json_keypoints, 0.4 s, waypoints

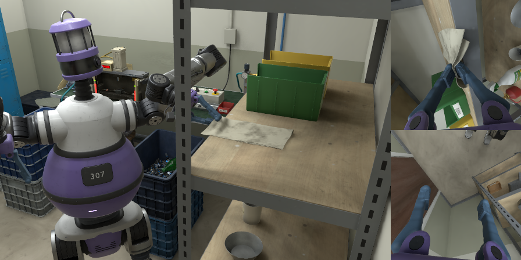R 521 -260 1327, 0 0 -100, 0 100 0, 100. L 502 336 1392, 66 66 -36, -25 -25 -93, 2. Camera 1419 -105 1855, -83 34 -44, 38 93 0
{"right": {"points": [520.6, -260.5, 1447.1, 520.7, -320.4, 1327.1, 520.8, -200.4, 1327.2]}, "left": {"points": [422.8, 256.6, 1434.1, 499.4, 333.1, 1381.2, 504.9, 338.7, 1401.8]}}

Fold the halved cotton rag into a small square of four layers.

{"right": {"points": [520.6, -260.3, 1447.1, 520.7, -320.3, 1327.1, 520.7, -200.3, 1327.1]}, "left": {"points": [478.4, 314.3, 1502.4, 540.9, 374.9, 1419.2, 550.0, 383.7, 1434.9]}}
